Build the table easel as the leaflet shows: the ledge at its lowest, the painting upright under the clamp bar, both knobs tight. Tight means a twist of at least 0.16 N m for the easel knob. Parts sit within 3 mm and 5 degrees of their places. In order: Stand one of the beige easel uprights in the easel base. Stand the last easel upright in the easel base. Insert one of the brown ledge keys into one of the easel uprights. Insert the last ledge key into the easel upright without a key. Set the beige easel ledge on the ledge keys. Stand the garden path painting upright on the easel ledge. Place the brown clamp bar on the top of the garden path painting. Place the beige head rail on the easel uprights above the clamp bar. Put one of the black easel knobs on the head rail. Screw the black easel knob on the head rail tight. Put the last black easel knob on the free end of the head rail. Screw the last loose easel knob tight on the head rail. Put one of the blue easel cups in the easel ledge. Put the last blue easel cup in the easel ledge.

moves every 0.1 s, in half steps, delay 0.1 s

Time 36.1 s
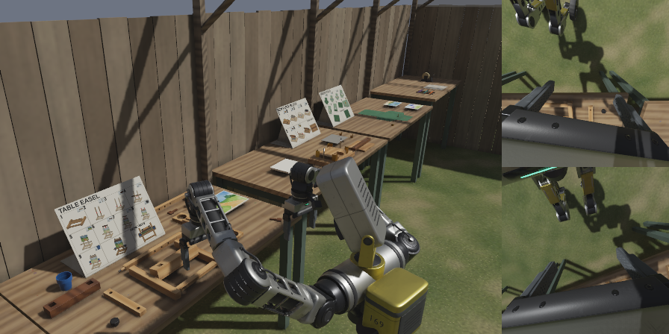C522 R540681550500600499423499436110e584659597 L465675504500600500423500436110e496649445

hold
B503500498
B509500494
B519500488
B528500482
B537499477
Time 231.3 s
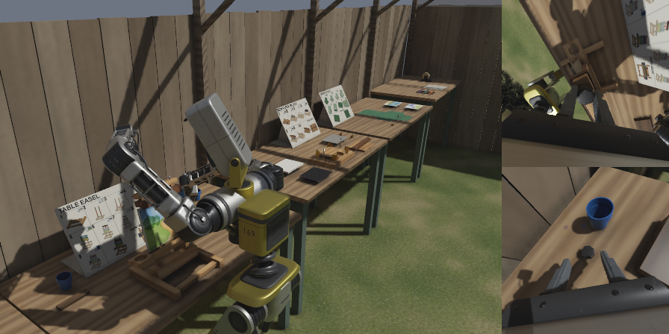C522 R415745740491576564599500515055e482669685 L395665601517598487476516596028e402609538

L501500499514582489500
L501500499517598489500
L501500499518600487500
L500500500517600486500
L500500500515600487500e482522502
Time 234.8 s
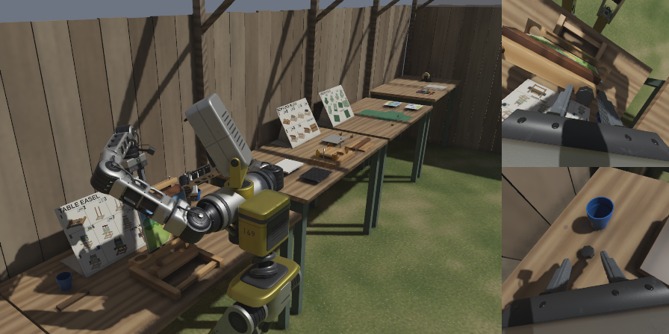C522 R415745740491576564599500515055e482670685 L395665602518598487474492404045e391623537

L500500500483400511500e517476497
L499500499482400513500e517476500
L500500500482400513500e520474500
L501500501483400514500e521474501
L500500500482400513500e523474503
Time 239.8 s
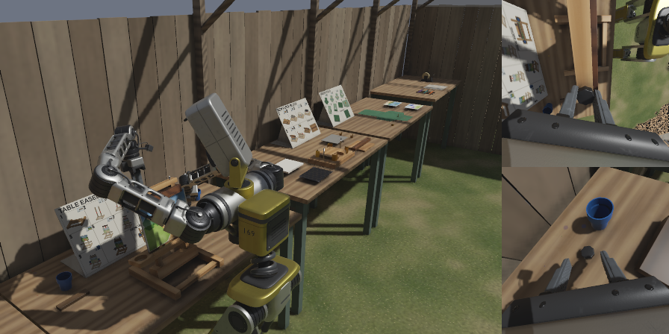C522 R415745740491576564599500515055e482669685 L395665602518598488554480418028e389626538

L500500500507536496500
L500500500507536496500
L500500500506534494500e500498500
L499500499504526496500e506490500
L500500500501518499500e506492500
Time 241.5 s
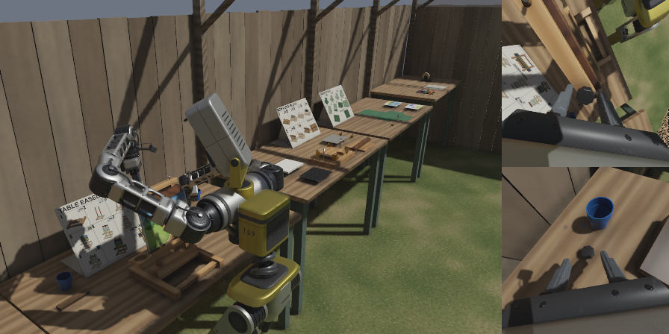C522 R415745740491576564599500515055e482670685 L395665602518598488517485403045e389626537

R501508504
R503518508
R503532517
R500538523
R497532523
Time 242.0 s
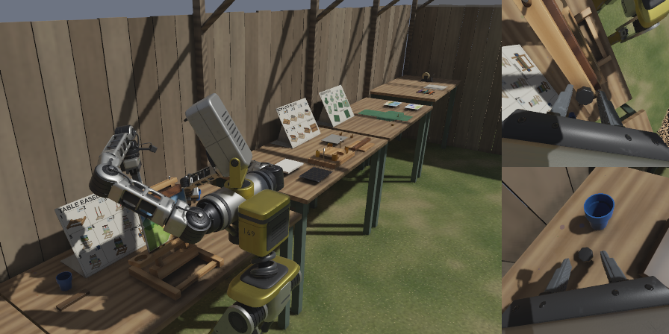C522 R416750743491576564599499515055e481673684 L395665602518598488517485403045e389626537

R497518517
R497508509
hold
R500500500
hold
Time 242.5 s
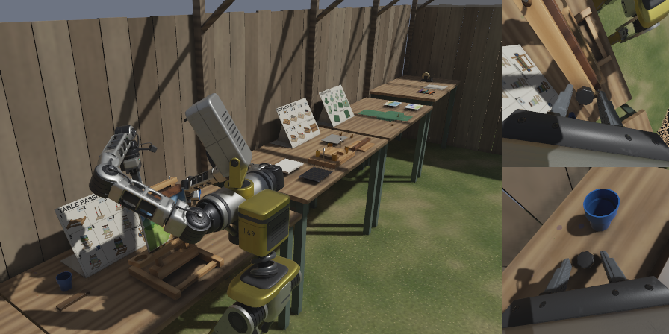C522 R415754745491576564599500515055e477679681 L395665602518598488517485403045e389626537

R501498501500500500460
R500500500500500500460
R500500500500500500460
hold
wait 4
R499488499 L496484501500498500537
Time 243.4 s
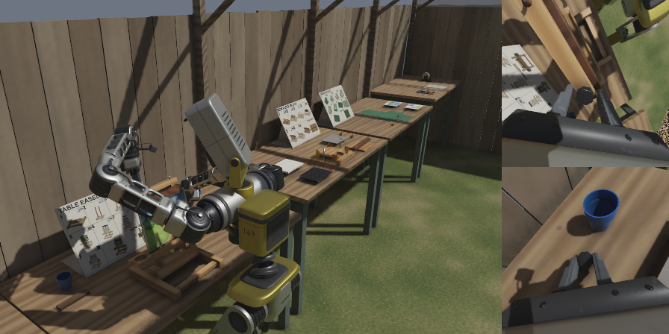C522 R415754745490576564599500515028e478679681 L395665602518598488517485403045e389626537

R499474496 L487472504e511480506
R494452483494500497500 L469478500504490499500e511480494
R493438465490498496500 L448496493510478496500e500500480
R490432439484494493500 L433528485513470493500e486524466
R491432424480492489500 L428554479511468494500
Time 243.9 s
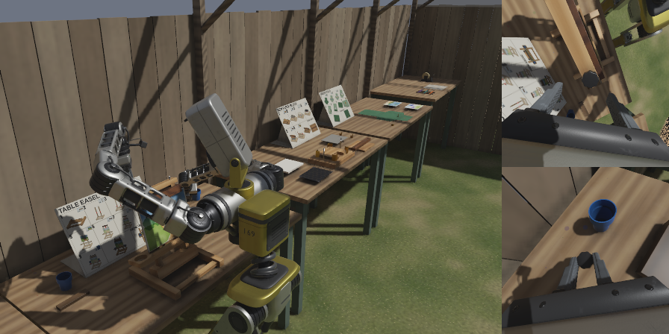C522 R414742740491579560599498517028e481671684 L386662601521598495528489405082e390624536

R495434417479490487500 L428568474511466494500
R498434411480488486500e510444504 L432572467511464494500
R501432411483488486500 L437572469511464494500
R502428412486486486500 L442570474513466496500
R503430414489486486500 L445566479513466496500
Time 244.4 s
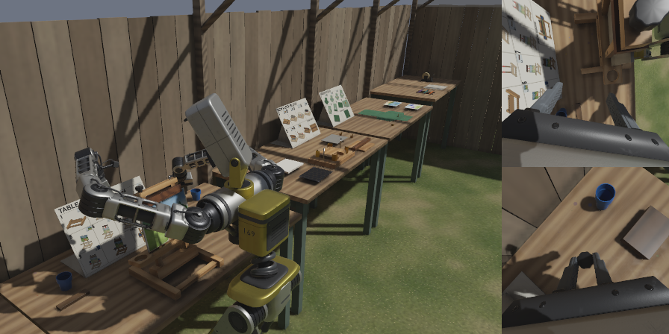C522 R413723716495589545596491528028e485655687 L367681594526596514558496419082e385635523

R502430412491486486500 L447558479513464493500
R503430414496486484500 L446552478513464493500
R506430416497486483500e487452479 L447550476513466496500
R503430417498486487500 L447548474511466497500
R501430417500486492500 L447546471511464497500
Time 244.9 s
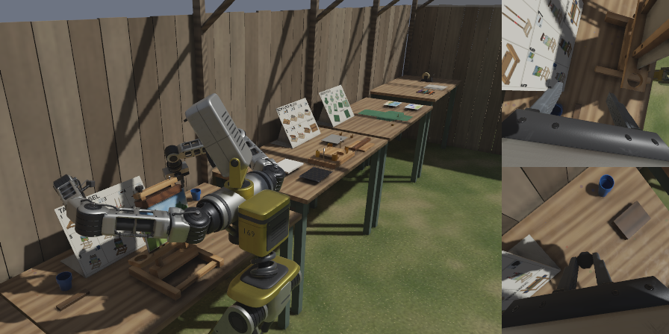C522 R414704693502591540589480542028e484643684 L352697587523591533582500442082e384646513

R498430419500484494500 L447544471513464496500
R494430421499484499500 L447544468513464496500
R492428419499482504500e496458476 L447546465511464497500
R494426418499480507500e498456476 L447550465510464498500
R494426418497480511500e501460479 L450550465513466498500
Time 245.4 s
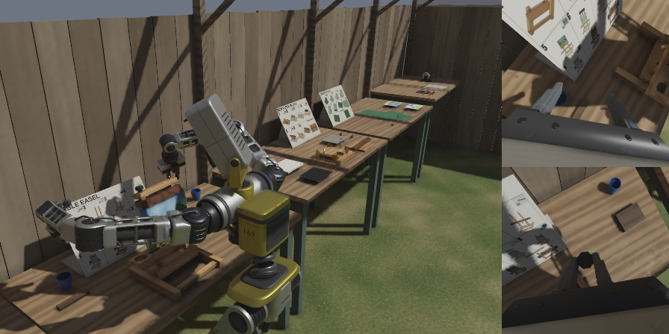C522 R413683670495591540581480556028e482632678 L337710578512586550597502474082e385654505

R494428418496480513500e504464479 L450552468513466498500
R495430417494478514500e504466479 L453552468516464498500
R498430417496478516500 L456554471516466498500
R506430416496478516500 L459560474513470498500
R512438419496476516500 L467564482508476500500
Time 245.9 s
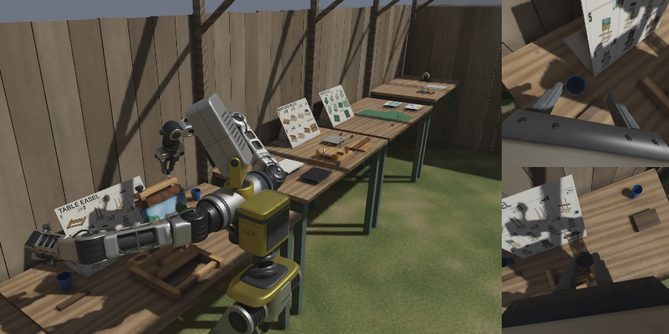C522 R412663646475591534569492572028e483621672 L324725569495578562600501507082e387662500

R518462433496480513500 L482556496504486501500
R519488449497486509500 L493542510
R514508472499492504500 L499524510
R508516489e504498501
R504512499
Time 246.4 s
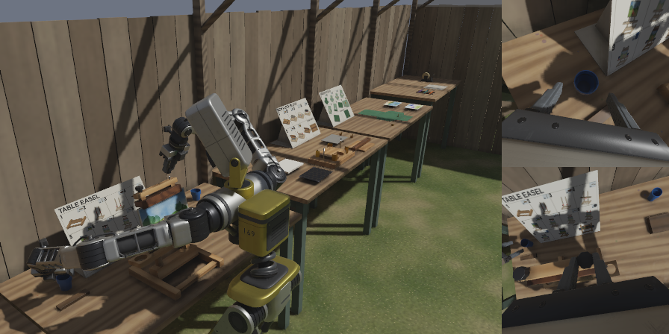C522 R416658632463588528559499581028e485617670 L320736569490576564599501515082e386668503

hold
hold
hold
R500502500
R500504500
R500506500
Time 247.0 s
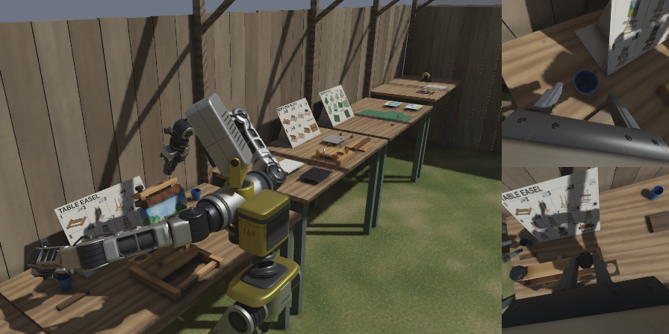C522 R417659632463589528559499581028e486617670 L320736569490576564599501515082e386668502

R503504500
R503502500
hold
hold
R497500500
R496502501
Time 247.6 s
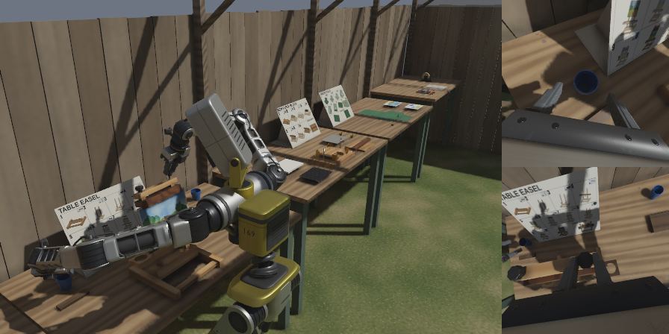C522 R417660632463589528559499581028e486618671 L320736569490576564599501515082e386668502

R497502503
R499502504
hold
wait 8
R497500500
hold
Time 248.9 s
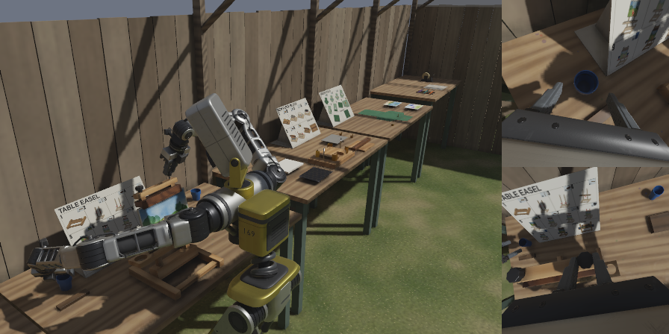C522 R416660633463589528559499581028e485618671 L320736569490576564599501515082e386668502

R499504501
R500504500
R500504500
R500506500
R501508501
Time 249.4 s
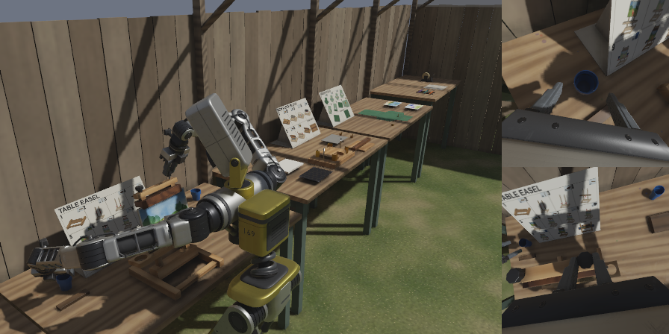C522 R416661633463589528559499581028e485618671 L320736569490576564599501515082e386668502

R501508501
R501506499
hold
hold
R500502500500500500518
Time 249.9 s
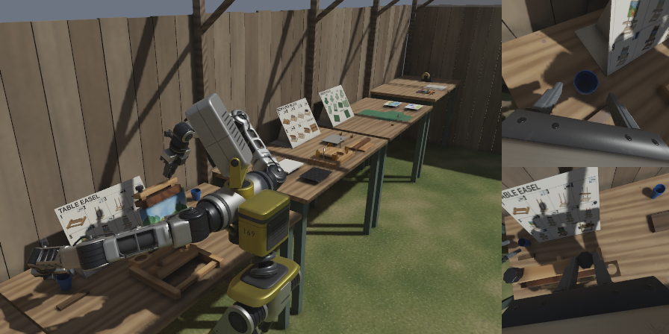C522 R416662633463589528559499581028e485619671 L320736569490576564599501515082e386668502

hold
hold
hold
hold
R500500500497500494500
R500502500493500490500
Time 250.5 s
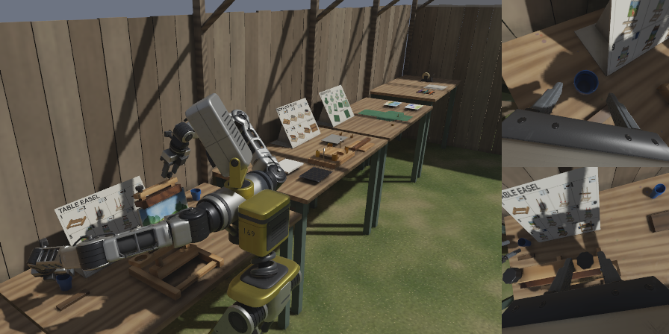C522 R416662633463589528559499581046e485619671 L320736569490576564599501515082e386668502

R501504499487500482500
R501504499481500473500
R501502499479500471500
R501502499477500469500
R500502500477500469500e476514490
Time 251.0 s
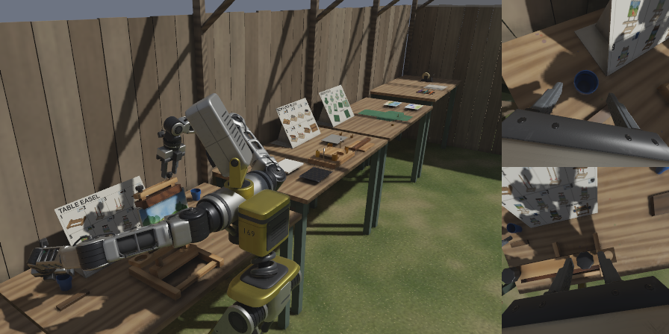C522 R417663633484598513559499581046e481622671 L320736569490576564599501515082e386668502

R500502500479498471500
R501502499479500471500
R501500499479500471500
R500500500484500476500e477510486
R500500500490500485500e487500487
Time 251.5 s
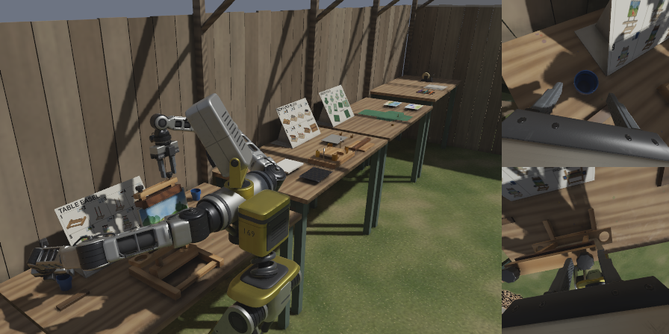C522 R417663632513599492558499581046e473628668 L320736569490576564599501515082e386668502

R501500499496500493500e496498493
hold
R500500500500500500500
hold
R499500501500498500500
R500500500497480503500
R500500500493462504500e504492499
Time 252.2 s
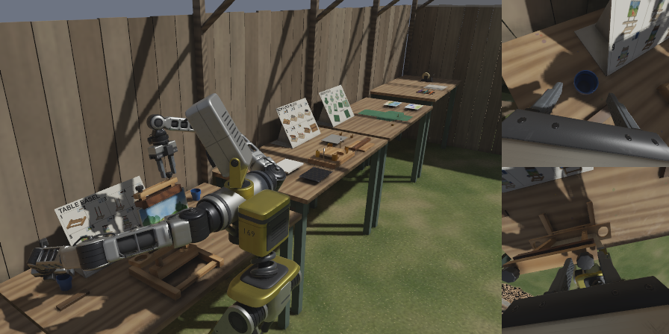C522 R417663632518598488558499582046e471628666 L320736569490576564599501515082e386668502

R501500501494472503500e506486497
R500498500499490501500
hold
hold
R500500500500500500460
